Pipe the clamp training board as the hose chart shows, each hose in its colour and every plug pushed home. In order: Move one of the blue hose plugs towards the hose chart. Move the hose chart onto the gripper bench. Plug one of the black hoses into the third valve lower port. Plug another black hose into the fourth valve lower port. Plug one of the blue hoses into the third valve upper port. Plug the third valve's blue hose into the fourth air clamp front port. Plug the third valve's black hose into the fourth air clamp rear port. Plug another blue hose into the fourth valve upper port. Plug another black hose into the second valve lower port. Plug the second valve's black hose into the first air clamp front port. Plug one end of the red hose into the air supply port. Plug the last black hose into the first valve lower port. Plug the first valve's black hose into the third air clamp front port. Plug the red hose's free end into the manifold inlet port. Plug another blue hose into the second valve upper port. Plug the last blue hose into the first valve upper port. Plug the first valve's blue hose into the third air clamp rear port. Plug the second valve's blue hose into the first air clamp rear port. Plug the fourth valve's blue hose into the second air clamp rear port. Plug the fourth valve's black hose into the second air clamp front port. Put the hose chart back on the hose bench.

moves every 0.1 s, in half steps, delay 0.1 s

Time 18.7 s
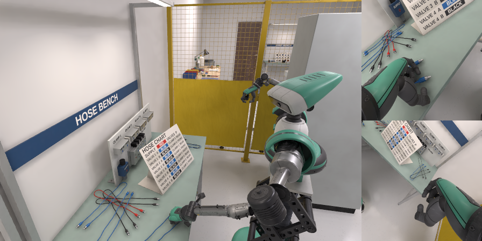C524 R627631616500600500400500500010t517529606i517565608m506543574r490540566l478539560e715613576 L498727436512598515578500437023t516480606i517428607m506457574r490460566l478461559e568633372

L506504501500520498500t500496500i500504499m500500498r500500498l501500499
L504504500502516498500t500492498i501509497m500500497r500500497l501500497
Lt501486497i502513495m500500497r500500497
Lt502482495i503515494m500500497r500500497l500500497
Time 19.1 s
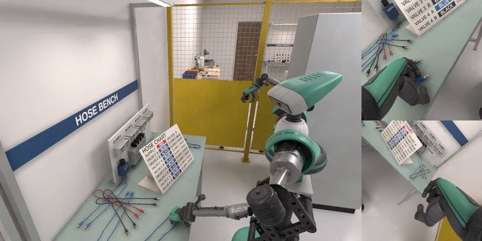C524 R627631616500600500400500500010t517529606i517565608m506543574r490540566l478539560e715613576 L499727436515598515572500430011t517473604i518436604m506457571r490460564l479460557e567634372

Lt502484495i502513495m500500497r500500497l500500498
Lt502487496i502510497m500500497r500500497l500500498
Lt501487495i502512496m500500497r500500497l500499498
Lt501486494i502514494m500500497r500500497l500499498
